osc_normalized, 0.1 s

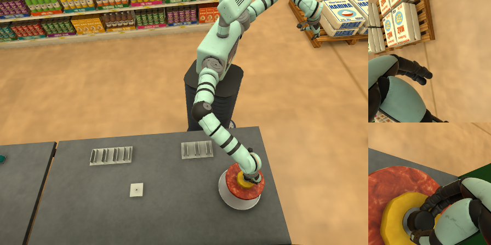R 406 -605 1059, -34 3 -94, 94 -8 -34, 24, tips 13 21 104, 20 57 105, 5 58 105. L 437 343 1239, -28 53 -80, -93 6 36, 75, tips 13 4 104, 20 -83 106, 5 -83 105. Base. Camera 303 -954 2051, -28 43 -86, 89 46 -6

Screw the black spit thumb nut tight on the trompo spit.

[0.000, 0.001, -0.003, 0.002, 0.001, -0.010, 0.77, 0.000, 0.000, 0.000, 0.000, 0.000, 0.000, 0.000, 0.000, 0.000, 0.000, 0.000, 0.000, 0.000, 0.000, 0.000, -0.85, 0.000, 0.000, 0.000, 0.000, 0.000, 0.000, 0.000, 0.000, 0.000, 0.000, 0.000, 0.000]
